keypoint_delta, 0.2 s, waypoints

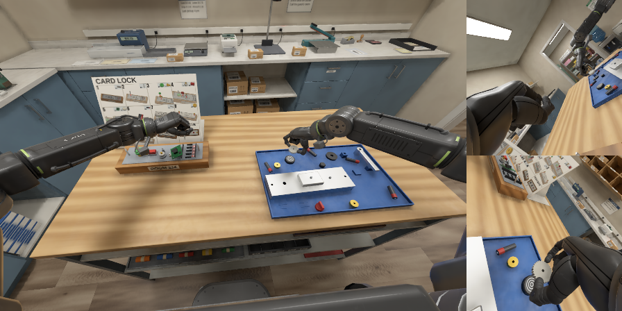R 227 443 427, 1 100 -1, -65 1 76, 19, tips 15 17 91, 14 60 92, 5 38 54, -8 35 48, -18 34 44. L -153 374 452, 59 73 34, -67 68 -30, 0, tips 29 -54 85, 17 -35 54, 4 -34 54, -8 -32 49, -19 -32 46. Base. Head -5 48. Camera 545, 0 75 67, 100 0 0

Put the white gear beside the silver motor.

R454496519490500513507499489t500503499i501495498m500500500r500500501l500500500 L500500500500500500500500500t500499500i500500500m500500500r500500501l500501500 B500500500
